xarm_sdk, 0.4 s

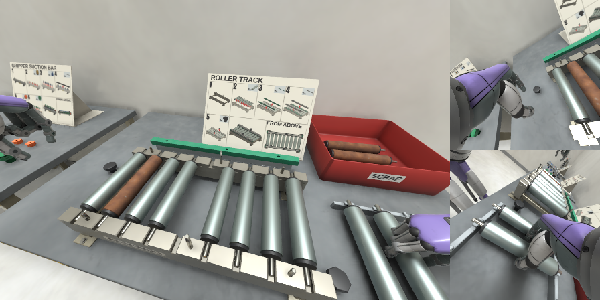R 305 -384 836, 0 0 -100, 23 97 0, 32, tips 15 14 125, 15 79 125, 7 43 74, -10 40 66. L 458 405 1012, 0 0 -100, -100 0 0, 26, tips 15 -18 124, 15 -76 125, 7 -43 74, -10 -40 66. Base. Head 0 39. Camera 202 0 1206, 78 0 -63, 0 -100 0
right.set_servo_cartesian([305.3, -383.8, 836.0, 180.0, 0.0, 167.0])
right.set_gripper_position(281)
right.move_thumb(14.8, 14.3, 124.6)
right.move_index(14.7, 78.8, 125.4)
right.move_middle(6.5, 43.3, 73.9)
right.move_ring(-9.9, 40.3, 65.9)
left.set_servo_cartesian([458.4, 404.6, 1011.7, 179.9, 0.0, -90.1])
left.set_gripper_position(231)
left.move_thumb(14.9, -18.4, 124.4)
left.move_index(15.1, -75.7, 125.0)
left.move_middle(6.5, -43.3, 74.1)
left.move_ring(-10.2, -40.3, 66.1)
base.move(0.0, 0.0, 0.0)
head.move(0.0, 38.9)

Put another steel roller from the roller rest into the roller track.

right.set_servo_cartesian([305.4, -383.7, 833.2, 180.0, 0.0, 167.0])
right.set_gripper_position(241)
right.move_thumb(14.8, 20.3, 124.6)
right.move_index(14.7, 73.8, 125.4)
right.move_middle(6.5, 43.3, 74.0)
right.move_ring(-9.9, 41.1, 65.1)
left.set_servo_cartesian([458.5, 404.5, 1011.5, 179.9, 0.0, -90.1])
left.set_gripper_position(234)
left.move_thumb(14.9, -18.5, 124.4)
left.move_middle(6.5, -43.3, 74.2)
left.move_ring(-10.2, -40.3, 65.6)
base.move(-0.1, 0.2, 0.0)
